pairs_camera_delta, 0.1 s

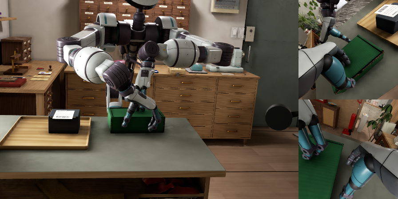R -28 103 1424, -9 88 47, 100 9 3, 86, tips 14 -15 151, 30 91 155, 6 92 155. L -43 22 1577, -8 93 36, 2 -36 93, 54, tips 21 -20 153, 30 -94 154, 6 -96 154. Base. Camera 1361, 6 -97 -24

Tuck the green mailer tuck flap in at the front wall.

R: position x=+1 y=-18 z=-10 grip=+1 thumb thumb_x=+0 thumb_y=+0 thumb_z=+0 index index_x=+0 index_y=+0 index_z=+0 middle middle_x=+0 middle_y=+0 middle_z=+0 | L: position x=+0 y=+5 z=+2 rotation rx=+0.6 ry=+0.0 rz=+0.1 grip=+1 thumb thumb_x=+0 thumb_y=+0 thumb_z=+0 index index_x=+1 index_y=-3 index_z=+1 middle middle_x=+0 middle_y=+1 middle_z=+0 | base forward=+0 left=+0 turn_left=+0.0
